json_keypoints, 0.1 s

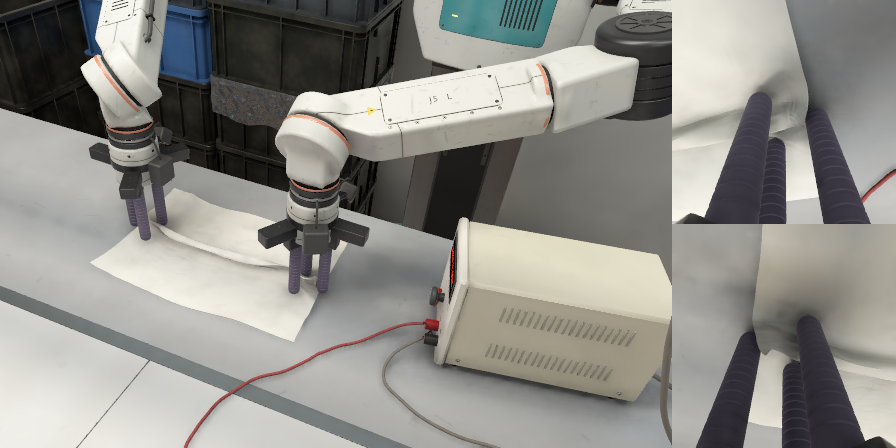R 613 -422 13, 0 0 -100, -85 52 0, 32. L 620 -137 13, 0 -1 -100, 2 100 -1, 31. Camera 1152 67 569, -75 -24 -62, -36 93 8
{"right": {"points": [613.2, -421.8, 133.2, 635.8, -435.9, 13.3, 591.0, -408.6, 13.1]}, "left": {"points": [620.0, -136.4, 133.0, 620.6, -111.5, 12.9, 619.5, -163.0, 13.2]}}

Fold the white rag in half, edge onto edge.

{"right": {"points": [613.3, -419.2, 129.8, 631.5, -430.6, 9.8, 595.2, -408.5, 9.7]}, "left": {"points": [618.4, -140.6, 129.9, 619.4, -119.6, 9.9, 618.5, -161.4, 9.9]}}
